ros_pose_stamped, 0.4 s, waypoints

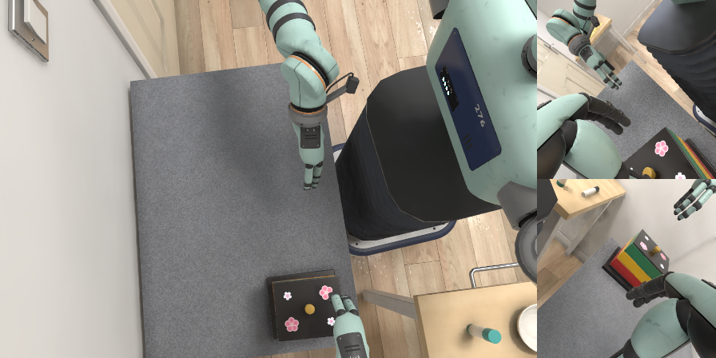R 328 -13 152, 0 0 -100, 21 98 0, 81, tips 12 -10 103, 18 89 104, 3 89 105. L 355 281 229, -1 -2 -100, 6 100 -2, 65, tips 13 -1 105, 18 -78 106, 3 -78 106. Base. Camera 440 169 918, -3 -21 -98, -97 23 -2
right_pose: {position: {x: 0.3282, y: -0.0134, z: 0.1520}, orientation: {x: 0.105, y: 0.994, z: 0.001, w: 0.002}}
right_gripper: {position: 0.0806}
right_thumb: {thumb_x: 0.0123, thumb_y: -0.0101, thumb_z: 0.1034}
right_index: {index_x: 0.0178, index_y: 0.0886, index_z: 0.1044}
right_middle: {middle_x: 0.0032, middle_y: 0.0894, middle_z: 0.1053}
left_pose: {position: {x: 0.3548, y: 0.2814, z: 0.2294}, orientation: {x: -0.028, y: -1.000, z: 0.010, w: 0.005}}
left_gripper: {position: 0.0648}
left_thumb: {thumb_x: 0.0127, thumb_y: -0.0007, thumb_z: 0.1050}
left_index: {index_x: 0.0178, index_y: -0.0781, index_z: 0.1056}
left_middle: {middle_x: 0.0035, middle_y: -0.0782, middle_z: 0.1059}
base: {forward: 0.0000, left: 0.0000, turn_left: 0.000}

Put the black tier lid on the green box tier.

right_pose: {position: {x: 0.3282, y: -0.0133, z: 0.1520}, orientation: {x: 0.105, y: 0.994, z: 0.001, w: 0.002}}
right_thumb: {thumb_x: 0.0123, thumb_y: -0.0103, thumb_z: 0.1034}
right_index: {index_x: 0.0177, index_y: 0.0888, index_z: 0.1044}
right_middle: {middle_x: 0.0032, middle_y: 0.0895, middle_z: 0.1052}
left_pose: {position: {x: 0.3299, y: 0.2952, z: 0.2472}, orientation: {x: 0.014, y: -1.000, z: 0.001, w: 0.001}}
left_gripper: {position: 0.0806}
left_thumb: {thumb_x: 0.0126, thumb_y: 0.0093, thumb_z: 0.1035}
left_index: {index_x: 0.0179, index_y: -0.0875, index_z: 0.1041}
left_middle: {middle_x: 0.0034, middle_y: -0.0871, middle_z: 0.1049}
base: {forward: 0.0001, left: 0.0001, turn_left: 0.000}
